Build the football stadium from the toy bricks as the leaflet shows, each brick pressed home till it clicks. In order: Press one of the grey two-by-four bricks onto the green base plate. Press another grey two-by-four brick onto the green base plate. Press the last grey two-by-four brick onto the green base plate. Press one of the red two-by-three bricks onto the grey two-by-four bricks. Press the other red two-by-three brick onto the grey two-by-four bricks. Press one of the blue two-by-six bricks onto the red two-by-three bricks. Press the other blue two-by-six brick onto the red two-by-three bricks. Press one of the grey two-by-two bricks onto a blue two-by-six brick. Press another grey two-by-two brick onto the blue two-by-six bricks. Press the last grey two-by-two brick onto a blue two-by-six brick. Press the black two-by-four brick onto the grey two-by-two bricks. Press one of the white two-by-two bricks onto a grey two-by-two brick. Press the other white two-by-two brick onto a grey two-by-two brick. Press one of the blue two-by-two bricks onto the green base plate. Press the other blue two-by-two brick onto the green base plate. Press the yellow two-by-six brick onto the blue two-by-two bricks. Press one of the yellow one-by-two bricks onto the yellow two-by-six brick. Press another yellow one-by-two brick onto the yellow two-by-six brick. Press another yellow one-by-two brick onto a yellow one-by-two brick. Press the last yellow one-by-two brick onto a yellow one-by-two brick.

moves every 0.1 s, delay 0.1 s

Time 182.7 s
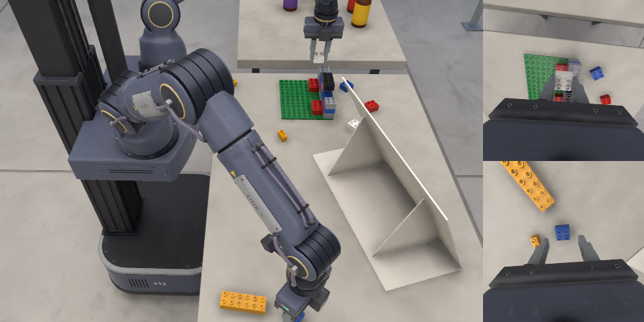C548 R523698329500600500565500576056e478593373 L559684524500600500600500499030e495591555

L506513501
L500508501
L499503501500501500500
hold
hold
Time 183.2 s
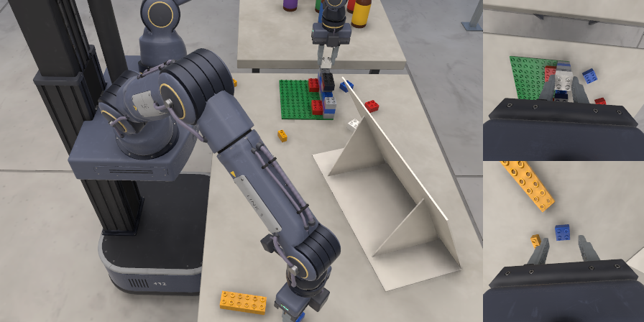C548 R523698329500600500565500576056e478593373 L564689525500600500600500498030e500595554

hold
L499501501
L499503501
L499504500
L499503500
L499503500
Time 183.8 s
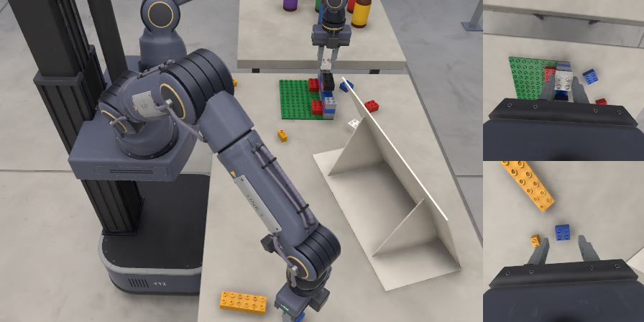C548 R523698329500600500565500576056e478593373 L564690525500600500600500498030e500596554

hold
L499502501
L499502500
L499502500
L499502500
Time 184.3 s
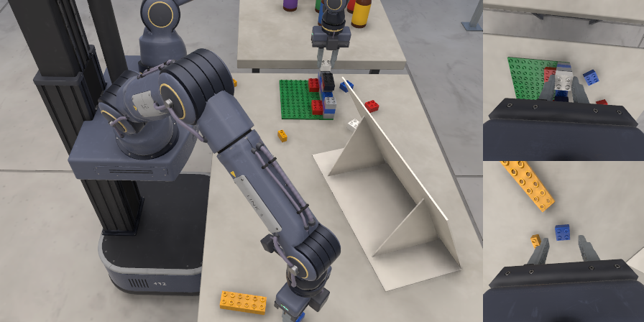C548 R523698329500600500565500576056e478593373 L564692525500600500600500498030e500597554

L499502500500500500500
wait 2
L499503500
hold
L499504501
L499505500
L499506500
L499507501
L499506501
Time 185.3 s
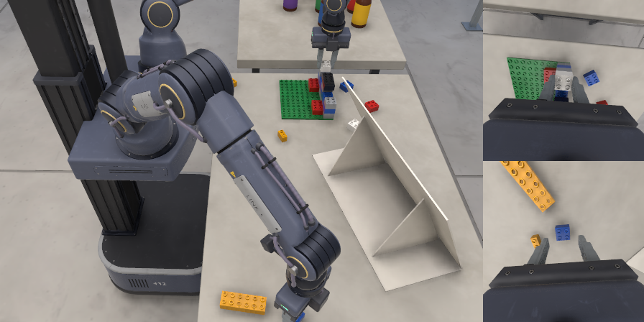C548 R523698329500600500565500576056e478593373 L564692525500600501600500498030e501597554

L499506501
L499507501
L499508500
L499509500
L499510501
L499511501
L499512501
L499513501
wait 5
L499510501
L499508501
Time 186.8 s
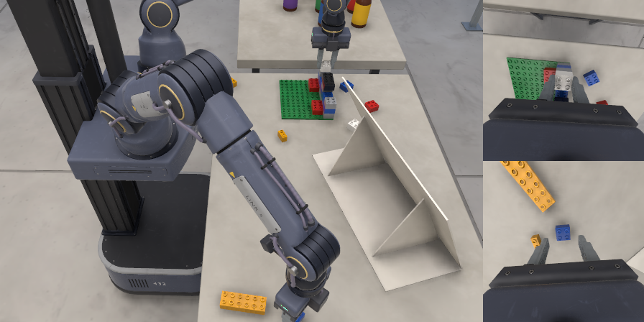C548 R523698328500600500565500576056e478593373 L564692525500600500600500498030e501597554

L499505501
L499503501500500500515
hold
hold
hold
